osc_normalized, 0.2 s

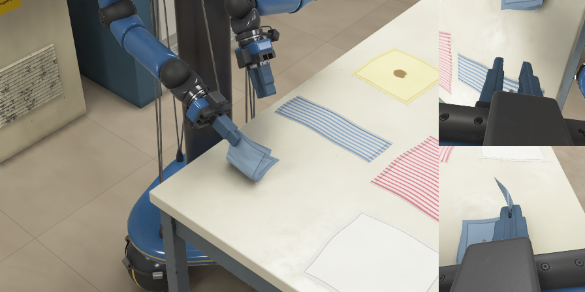R 499 66 951, 72 61 -34, 69 -67 27, 2. L 338 148 964, 58 25 -78, -60 -53 -61, 23. Camera 1798 11 2015, -77 1 -64, 4 100 -3

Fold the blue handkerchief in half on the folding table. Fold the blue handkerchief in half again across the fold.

[-0.099, 0.100, -0.029, -0.338, -0.291, 0.109, 1.00, 0.000, 0.001, 0.000, 0.000, 0.000, 0.000, 0.50]
